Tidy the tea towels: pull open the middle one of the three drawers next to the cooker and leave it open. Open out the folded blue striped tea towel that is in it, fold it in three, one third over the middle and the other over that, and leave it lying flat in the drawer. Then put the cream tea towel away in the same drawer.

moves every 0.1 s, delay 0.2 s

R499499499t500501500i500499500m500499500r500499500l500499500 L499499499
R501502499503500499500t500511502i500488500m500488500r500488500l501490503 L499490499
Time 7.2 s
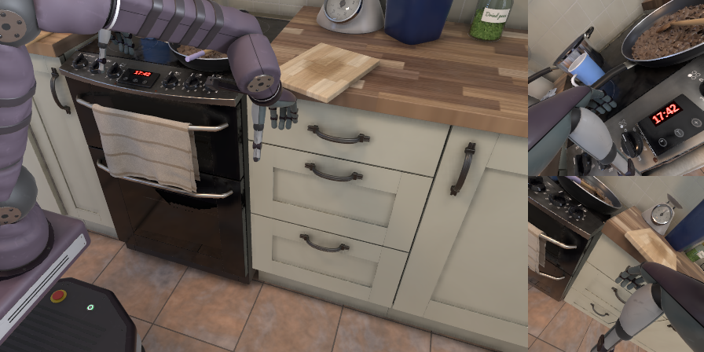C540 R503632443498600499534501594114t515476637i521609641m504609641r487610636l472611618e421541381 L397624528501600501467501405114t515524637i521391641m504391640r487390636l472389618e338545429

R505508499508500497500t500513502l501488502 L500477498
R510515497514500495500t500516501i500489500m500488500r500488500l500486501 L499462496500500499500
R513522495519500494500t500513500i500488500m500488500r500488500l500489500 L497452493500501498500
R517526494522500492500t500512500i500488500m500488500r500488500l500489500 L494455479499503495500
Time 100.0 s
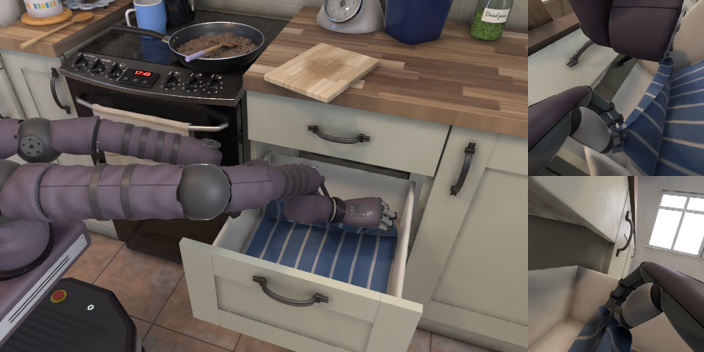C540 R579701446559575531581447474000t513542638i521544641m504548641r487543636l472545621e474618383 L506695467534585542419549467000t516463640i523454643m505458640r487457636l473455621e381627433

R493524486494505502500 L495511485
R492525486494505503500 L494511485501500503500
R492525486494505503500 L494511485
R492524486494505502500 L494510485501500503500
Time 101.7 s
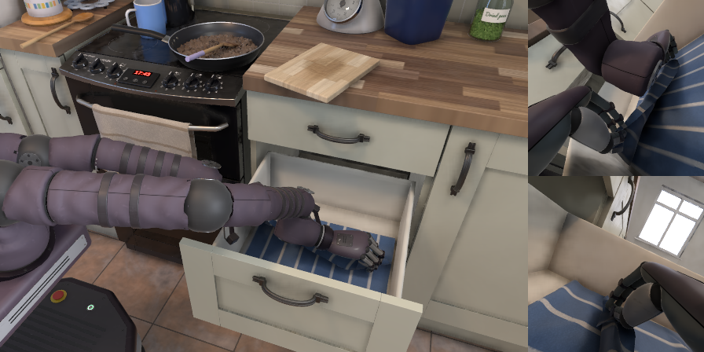C540 R573722433556582509580448471000t513542638i521544641m504548641r487543636l472545621e474629386 L503705455526587542415542467000t516463640i523454643m505458640r487457636l473455621e381634427

L498497500
hold
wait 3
R500498496499501503500 L497500497500501501500
R500497492499502506500 L496501494500502502500
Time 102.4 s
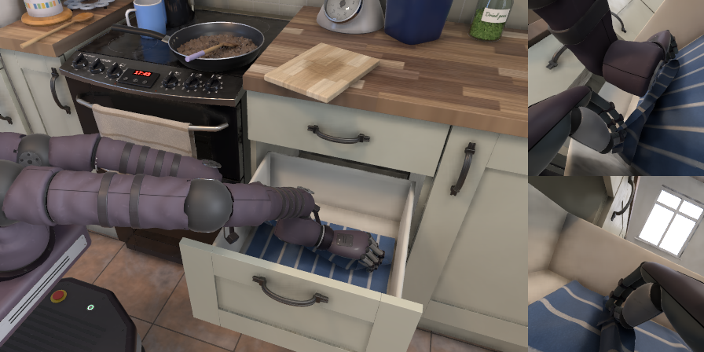C540 R573722433556582509580448471000t513542638i521544641m504548641r487543636l472545621e474629386 L503704455526587542415542467000t516463640i523454643m505458640r487457636l473455621e381633427

R499496487499502509500 L495502491500503504500
R497496483499502511500 L495502489499503505500
R496497481499502513500e500490485 L495503488499504505500
R496498481499503513500 L495503488499504505500
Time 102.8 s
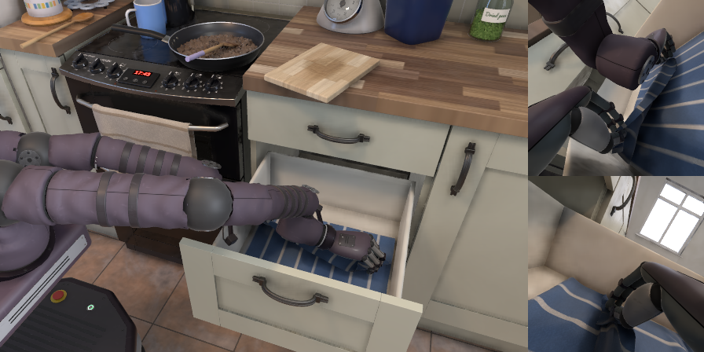C540 R573722430550586507584454470000t513542638i521544641m504548641r487543636l472545621e474626385 L502705453524588542413539468000t516463640i523454643m505458640r487457636l473455621e382632427

R496498482499503512500 L495503489499504505500
R497498484499502511500 L496502490499504505500
R497498489 L496501493
L497500496
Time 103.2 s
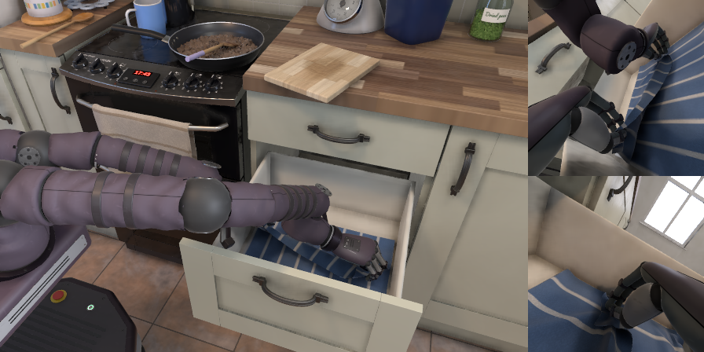C540 R571723424538592505588465468000t513542638i521544641m504548641r487543636l472545621e474623381 L501707450521589540410533472000t516463640i523454643m505458640r487457636l473455621e382631427

hold
hold
hold
hold
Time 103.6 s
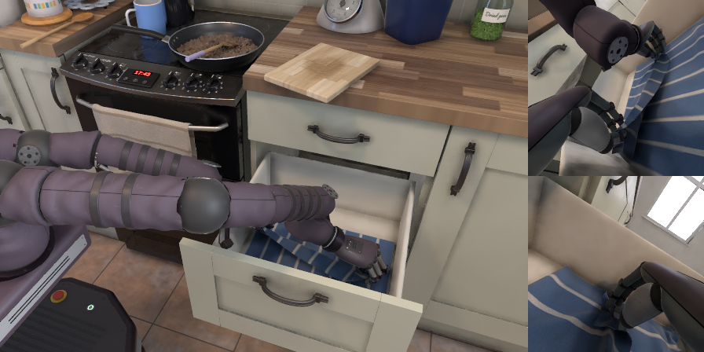C540 R571723423535594505589468468000t513543638i521544641m504548641r487543636l472545621e474622380 L501707449520590539409532473000t516463640i523454643m505458640r487457636l473455621e382631428

hold
R498498500t505526487i497482490m501488494 Lt503469486i494521489m500507496l500499500
Rt504513494i499494495m501496496r500507500l500506501 L498497499t501482492i496510493m500499498r499494500l499494501
R496497501t502492500i501509499m500507498r500512500l500516501 L498486499500500499500t499502498i499492498m500487500r500491499l499485500
R496495501t501479502i500516500m501513499r500514500l500519500 L498473498t499515500i499486499m500487500r500487500l500482500
R495490501t501475503m500513500r501509499l500512499 L496461499500499498500t499519502i499487499m500483502r501490499l501488499
R494484501t500484502i499509501m500508501r500509500l500506499 L492455499500499497500r500490500
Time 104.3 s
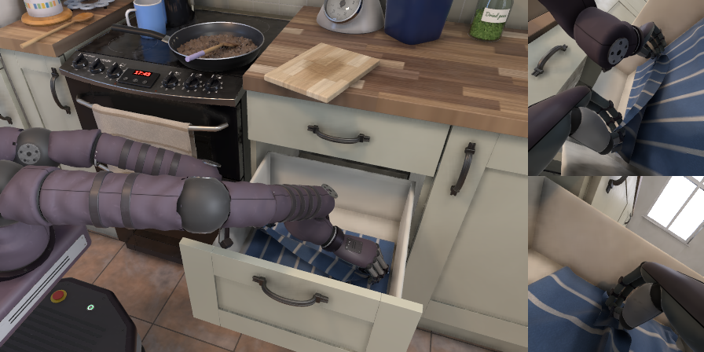C540 R570722423535594505589468468000t514541637i522550640m504553640r487552636l472557622e474622380 L501705448520590539409532473000t515462638i522448641m504450639r487450635l472444621e382630428

R494479501500500501500t500496500m500502500 L485448499499498494500t500504501i499498500m500495501e494432506
R495474501500500503500t500501500i500502499l500501500 L477443500497497492500l500499500e488422506
R495469500500499505500i500501499m500499500r500501500 L465443503495496492500t500499500i500501500e480415506
R495465499500498506500 L454448508493495494500e473417509
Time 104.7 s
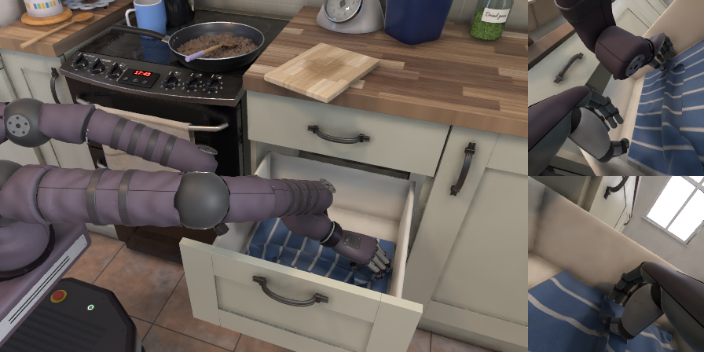C540 R569717423534594504590469468027t515521640i521562641m504563640r487563636l472566621e474617378 L498689448525589538412537471026t515479640i521438641m504438641r487438636l473436620e380608431

R495464498500498506500 L443458511491494497500e468423513
R496466498500498506500 L436467514490494500500e465432517
R497475498 L431476516489493503500
L428481517490493504500
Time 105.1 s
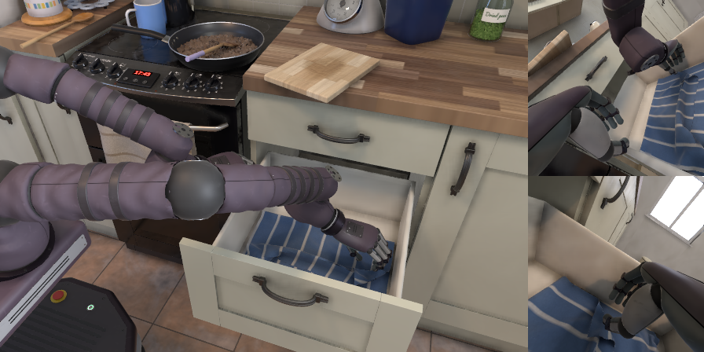C540 R567707423528596505592474470026t515521640i521563640m504562640r487563636l472566621e473609375 L483675450528590532416539464025t515478640i521439641m504438641r487438636l473435620e371582434

L428488517490493504500
L428494517490494505500
L429500519491494505500
L429503520492494505500
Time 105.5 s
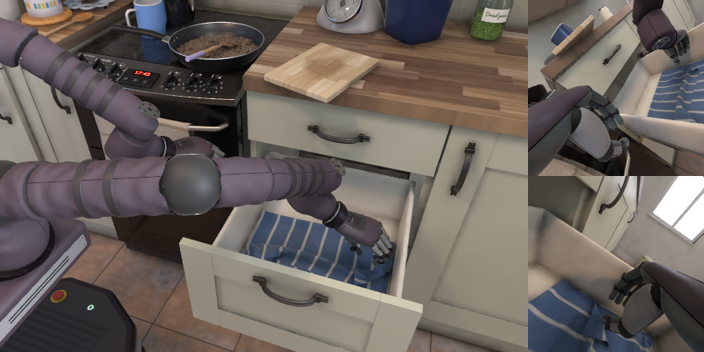C540 R567704423526596505593477470026t515521640i521563640m504562640r487563636l472566621e472606374 L464671455524594525417533455025t515478640i521439641m504438641r487438636l473435620e362569439

L430506521492494505500
L430507522492494505500
L431508522492494506500
L431508522492494506500
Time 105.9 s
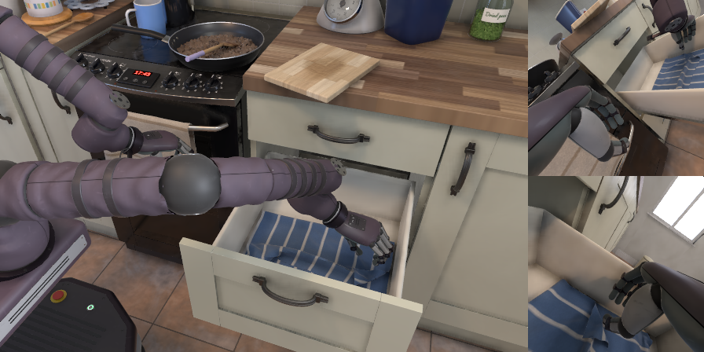C540 R567704423526596505593477470026t515521640i521563640m504562640r487563636l472566621e472606374 L440672462518597517419524446025t515478640i521439641m504438641r487438636l473435620e347557446

L431510523493494505500
L431512524493494505500
L431512525494494505500
L432511525495494504500
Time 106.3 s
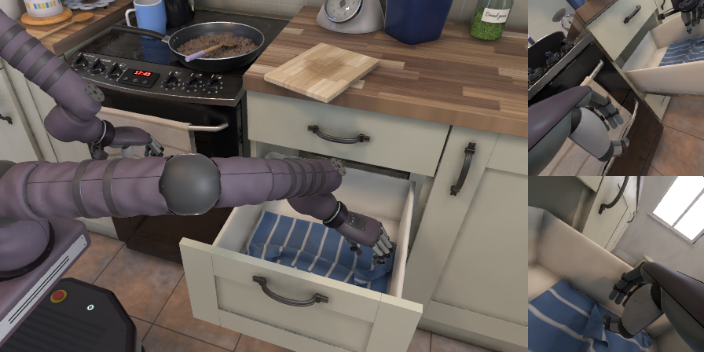C540 R567704423526596505593477470026t515521640i521563640m504562640r487563636l472566621e472606374 L421674468513599511421517440025t515478640i521439641m504438641r487438636l473435620e339553450

L432511525496493504500
L432511525496493504500
L433513525496493504500
L433514524497493503500
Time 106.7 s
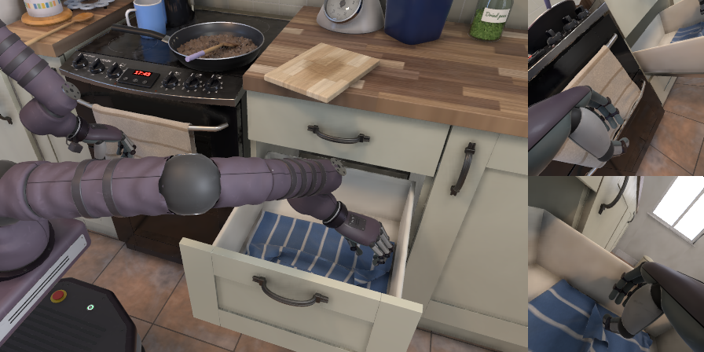C540 R567704423526596505593477470026t515521640i521563640m504562640r487563636l472566621e472606374 L397679476507600505426509434025t515478640i521439641m504438641r487438636l473435620e326549456

L433514525497493503500
L435514526497493503500
L442512522497494503500
L453510516498495503500
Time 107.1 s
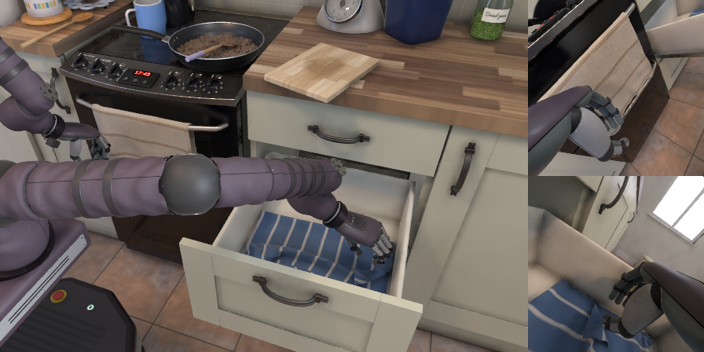C540 R567704423526596505593477470026t515521640i521563640m504562640r487563636l472566621e472606374 L379683483504600503430505429025t515478640i521439641m504438641r487438636l473435620e318548460

L469506509499496502500
L483503504
hold
hold
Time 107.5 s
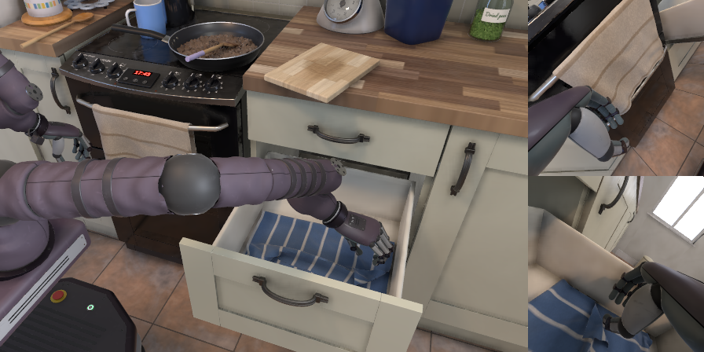C540 R567704423526596505593477470026t515521640i521563640m504562640r487563636l472566621e472606374 L364686488502600500434501425025t515478640i521439641m504438641r487438636l473435620e310548464

L498500500
hold
R500499500499500501500t500503500i500497500m500497500r500497500l500497500
R501505500499500504500t501508498i500497499m500498499
R502512500499500509500t500502500i500498500m500498500
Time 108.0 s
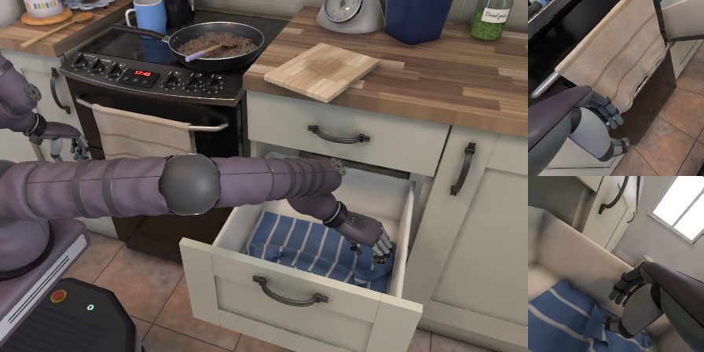C540 R567704423526597505593477470025t515522640i521562640m504562640r487562636l472565621e472606374 L364686488501600500435501424025t515478640i521439641m504438641r487438636l473435620e310548464

R503521500499501514500t500508498i500497499m500498499
R503526501499501517500t500498501i500502501m500501501
R502528502499501517500t500506499i500497500m500499500
R501527503499500515500t500496501i500500501m500500501
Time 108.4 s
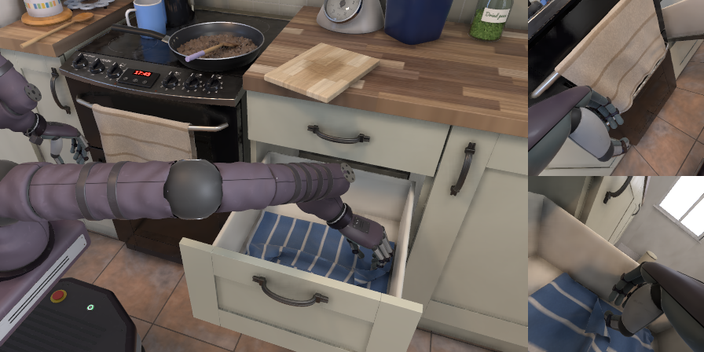C540 R567708423516599503594485470015t515529638i521559640m504559640r487560636l472563621e473610376 L364686488501600500435501424025t515478640i521439641m504438641r487438636l473435620e310548464

R500527502499500510500
R500526501
R499522499i500501500
R499517499
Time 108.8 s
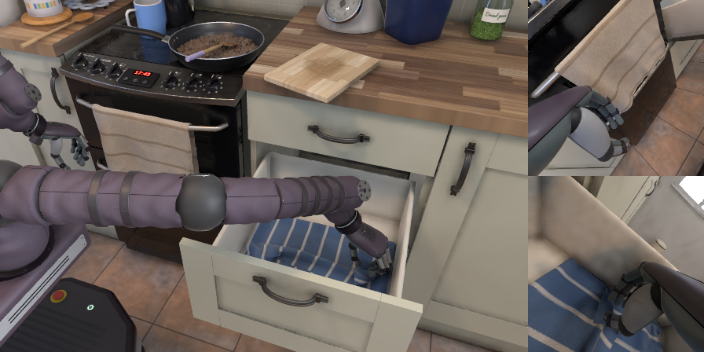C540 R567718423501600502595500470019t515526639i521559641m504559641r487560636l472563621e474621380 L364686488501600500435501424025t515478640i521439641m504438641r487438636l473435620e310548464

R499512499
R499509500
R499506500
hold
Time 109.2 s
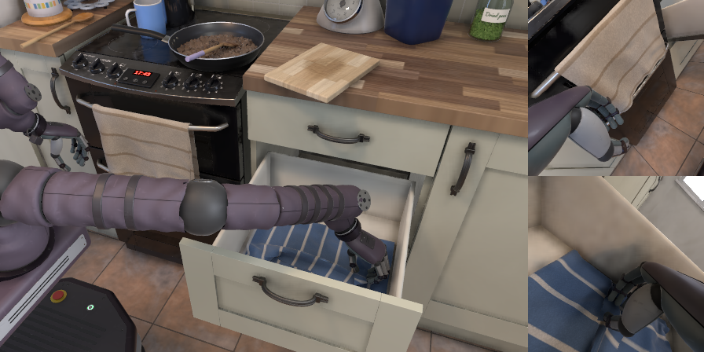C540 R567724423500600501595501470020t515525639i521560641m504559641r487560636l472563621e474627382 L364686488501600500435501424025t515478640i521439641m504438641r487438636l473435620e310548464

hold
hold
Rt500505500i500495500m500495500r500495500l500495500
R499499500
R499500500i500495500m500494500r500495500l500495500
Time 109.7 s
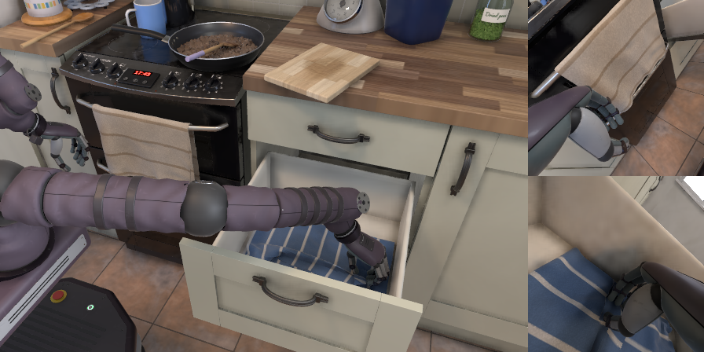C540 R567725423500600501595500470017t515526639i521558641m504558641r487559636l472562621e474627383 L364686488501600500435501424025t515478640i521439641m504438641r487438636l473435620e310548464

Rt500504500i500495500m500494500r500495500l500495500
R499500499i500495500m500494500r500495500l500495500
R499500499t500504500i500494500m500494500r500495500l500495500
R499501499t500504500i500494500m500494500r500495500l500495500
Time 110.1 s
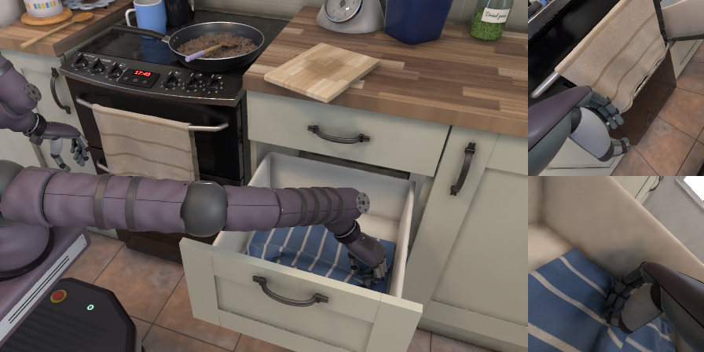C540 R567725423500600501595500470006t515531640i521552641m504551641r487552636l472555621e474627383 L364686488501600500435501424025t515478640i521439641m504438641r487438636l473435620e310548464

Rt500504500i500494500m500494500r500495500l500495500
Rt500505500i500494499m500495499r500495500l500494500
Rt500503499i499497499m500498499r500495500
R498500500t501516495i498491496m501494497
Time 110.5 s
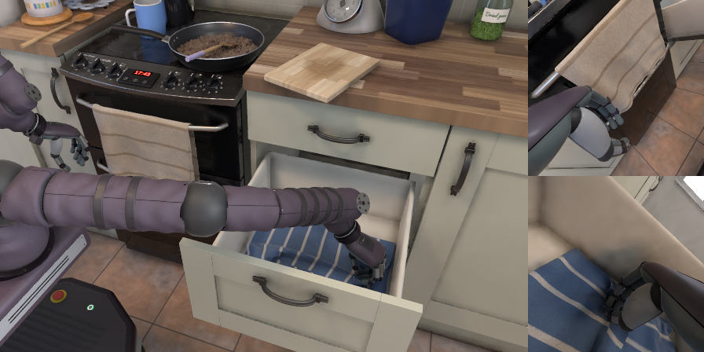C540 R567725423500600502595500470000t516532641i522546642m504545642r487545636l472548621e474628383 L364686488501600500435501424025t515478640i521439641m504438641r487438636l473435620e310548464

Rt502529489i497484492m501491495
Rt504537484i497480489m501488493
R499500500
Rt504535484
hold
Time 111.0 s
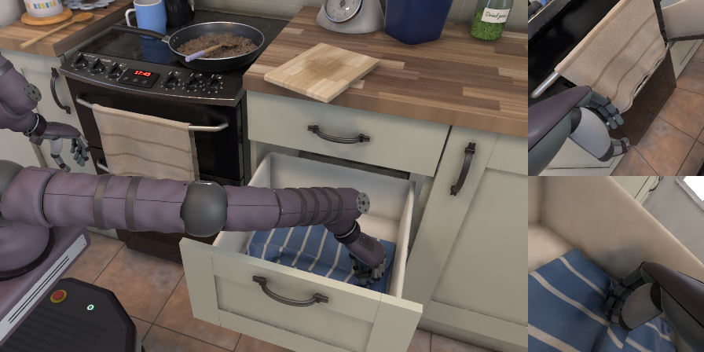C540 R567725423500600502595500470000t515534640i520547642m504544641r487542636l472545621e474627383 L364686488501600500435501424025t515478640i521439641m504438641r487438636l473435620e310548464

Ri498479489
hold
Ri498479489
hold
hold
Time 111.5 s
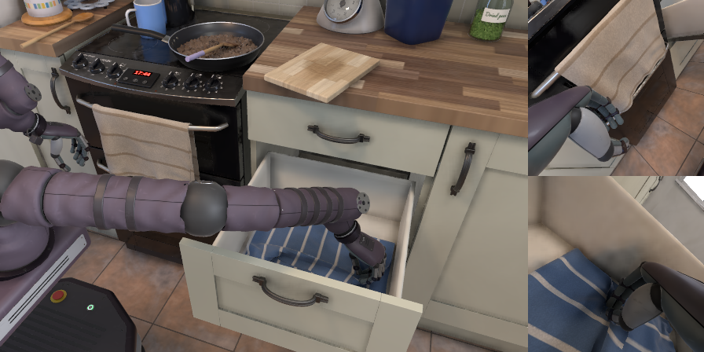C540 R567725423500600502595500470000t514534640i519547642m504544641r487542636l472545621e474628383 L364686488501600500435501424025t515478640i521439641m504438641r487438636l473435620e310548464

R499493498m501491495
R499487496
R499483494498501498500t504534484
R499481493497502496500
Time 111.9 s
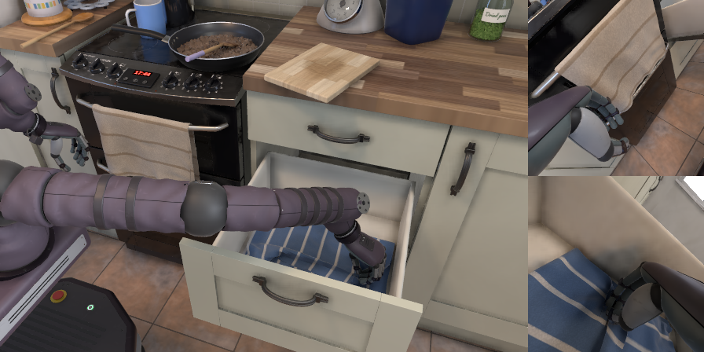C540 R567725423500600501595500470000t515535640i521547642m504541640r487542636l472545621e474627383 L364686488501600500435501424025t515478640i521439641m504438641r487438636l473435620e310548464

R498483493495503494500
R498484492494504493500
R498489494
hold
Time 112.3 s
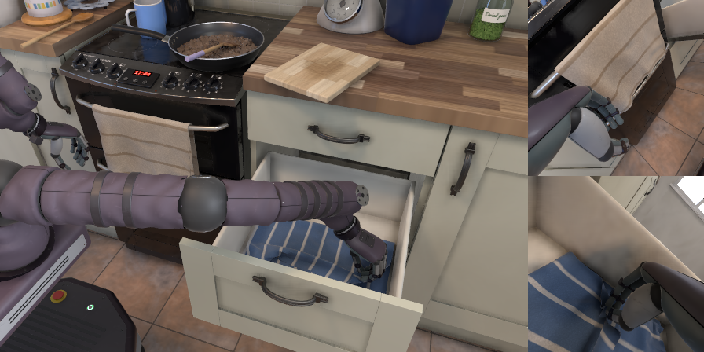C540 R567720421503600499595497468000t515535640i521547642m505541640r487542636l472545621e474622381 L364686488501600500435501424025t515478640i521439641m504438641r487438636l473435620e310548464

hold
R499497499
hold
hold
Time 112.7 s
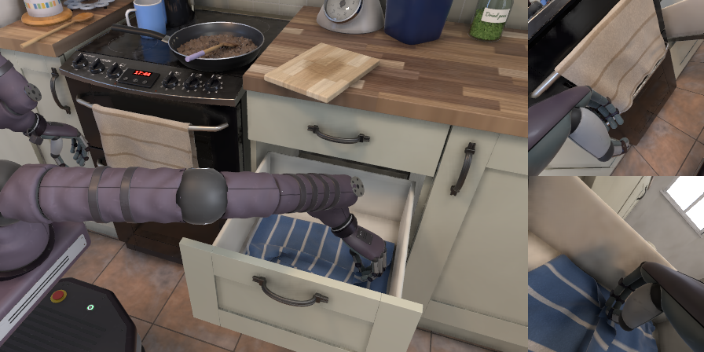C540 R567718419507600495594491466000t515535640i521547642m505542640r487542636l472545621e474619382 L364686488501600500435501424025t515478640i521439641m504438641r487438636l473435620e310548464

hold
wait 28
R499499498497500496500
R499500495494501492500
R499501493490501488500
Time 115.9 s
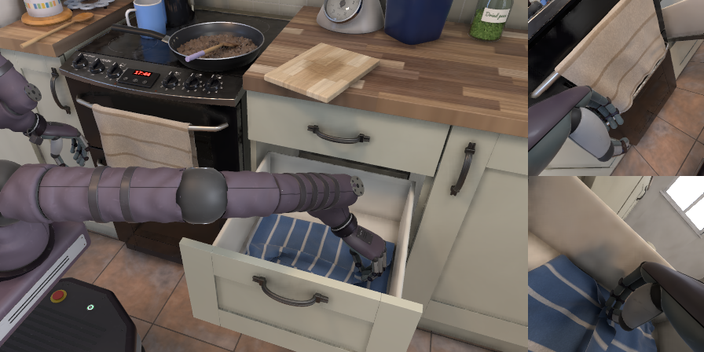C540 R567718419508600494594490466000t515535640i521547642m505541640r487542636l472545621e474619382 L364686488501600500435501424025t515478640i521439641m504438641r487438636l473435620e310548464

R499502491488502485500
R500503490486502483500
R500504489486502482500
R500507490486502482500
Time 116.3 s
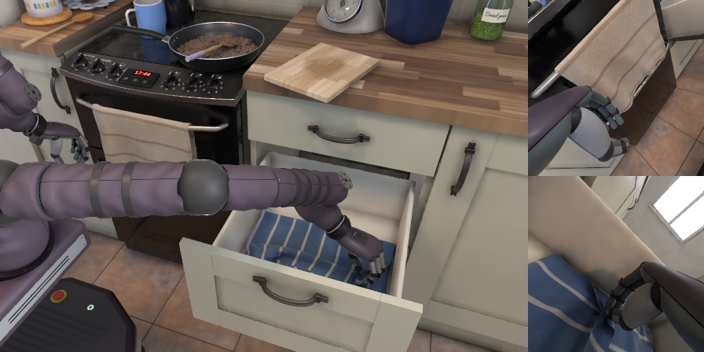C540 R567718417519597485591476466000t515535640i521547642m505541640r487542636l472545621e474618385 L364686488501600500435501424025t515478640i521439641m504438641r487438636l473435620e310548464

R500510490487503482500
R500511491488503484500
R500508493491502487500t505531486
R500505496494501491500
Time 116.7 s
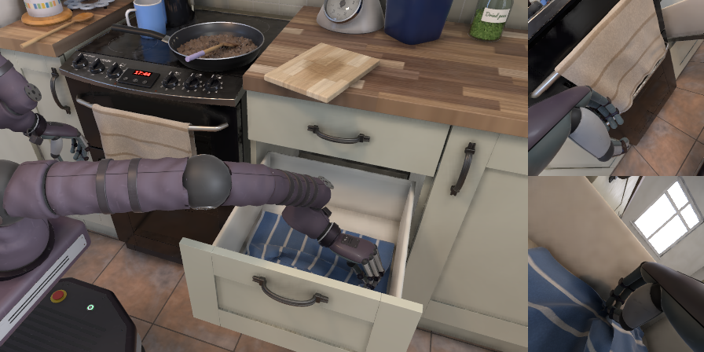C540 R568720413536588470584455469000t513540638i521547642m505541640r487542636l472545621e474620392 L364686488501600500435501424025t515478640i521439641m504438641r487438636l473435620e310548464

hold
hold
hold
hold
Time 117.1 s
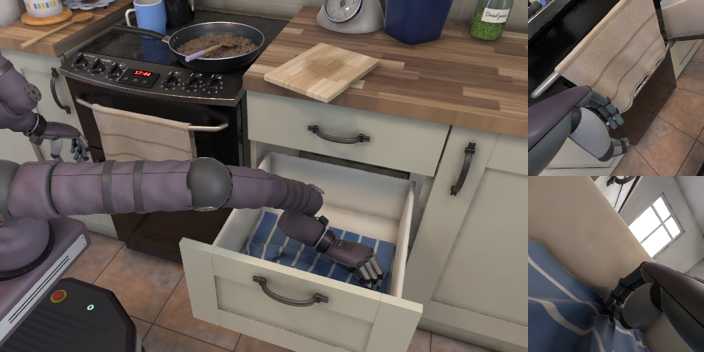C540 R569721411544582464579445471000t514543638i522546642m505543641r487542636l472545621e474626397 L364686488501600500435501424025t515478640i521439641m504438641r487438636l473435620e310548464

R498498500t505526488r500501500
R497497500t504516493i498487493m500496497r500505500l500504500
R497496500t502496499i500504498m499507498r500509499l500512500
R496493500t501482502i500510499m499514500r500513500l500517500
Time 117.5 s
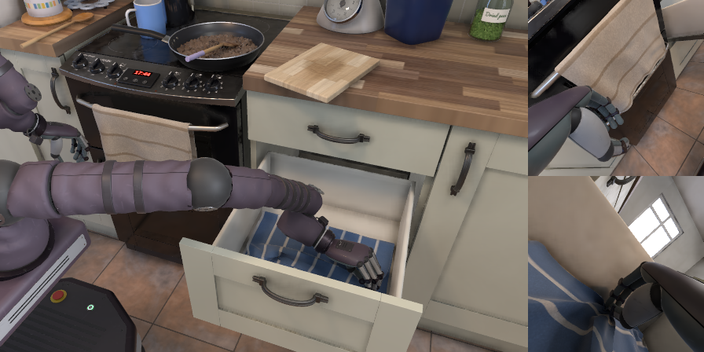C540 R569721411544582464578445471000t514543638i522547642m505543641r487542636l472545621e474626397 L364686488501600500435501424025t515478640i521439641m504438641r487438636l473435620e310548464

R494485500t501479503i499514499m500511500r501509500l500512500
R492477499499500501500t500483503i499511500m500510501r500510501l500507500e502481491
R490474496498499504500t500495500i499504500l500502500
R489476492495498507500
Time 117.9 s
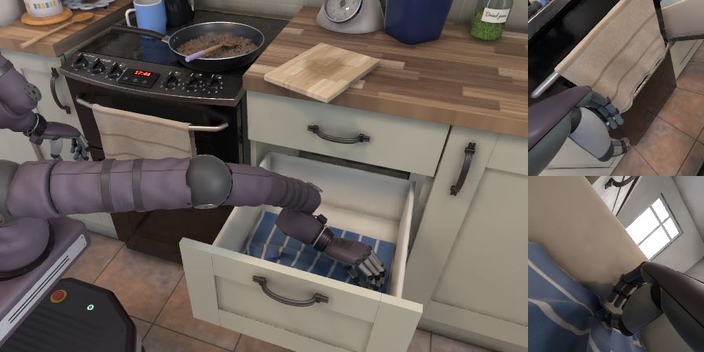C540 R568719411544582464578445471017t515525639i522559640m504556640r488556636l472562621e474624396 L364686488501600500435501424025t515478640i521439641m504438641r487438636l473435620e310548464

R488481487493496512500t500501500m500501500
R488486483490495515500
R488489481489494518500
R488491481488494519500
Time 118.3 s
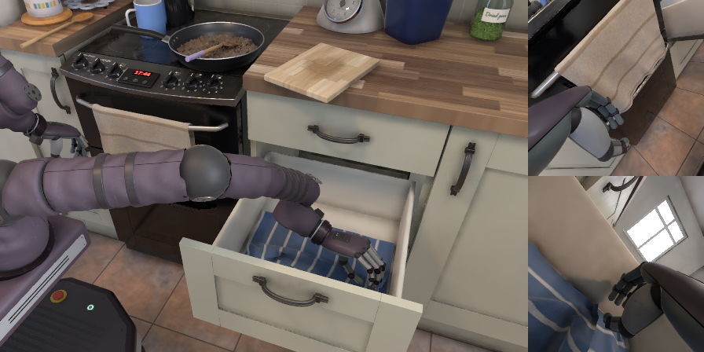C540 R564712408537584460585452478022t515523640i521560641m504560640r487561636l472564621e474614391 L364686488501600500435501424025t515478640i521439641m504438641r487438636l473435620e310548464

R488492479488494520500
R488494478487494520500
R489500477488493520500
R490506475488493520500
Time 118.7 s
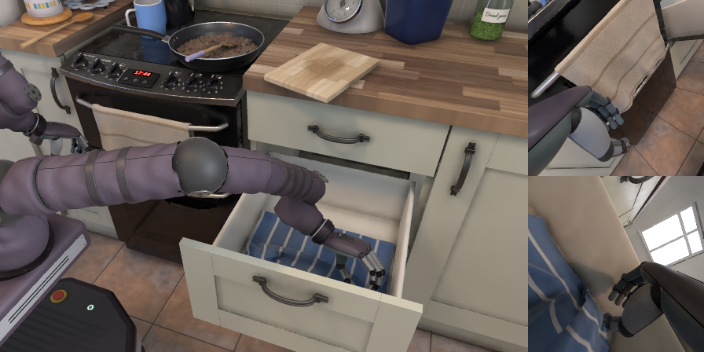C540 R560710402524584452593466487022t515523640i521560641m504560640r487561636l472564621e473609388 L364686488501600500435501424025t515478640i521439641m504438641r487438636l473435620e310548464

R492512474488494520500
R494515474488494519500
R495515476489495517500
R496513479491495513500
